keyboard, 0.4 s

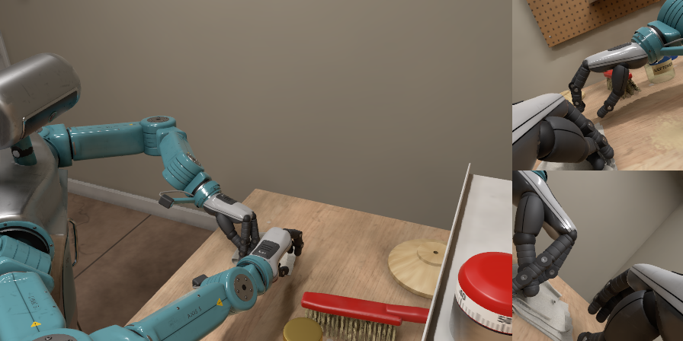R 31 601 741, 35 78 53, 42 -63 65, 25, tips 15 27 124, 21 67 125, 4 67 126. L -55 623 781, 17 87 -45, -91 32 27, 0, tips 12 -63 118, 21 -44 123, 5 -40 121. Camera 642, -2 48 88, 100 5 0

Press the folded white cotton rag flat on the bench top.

R> a1 s2 L> r1
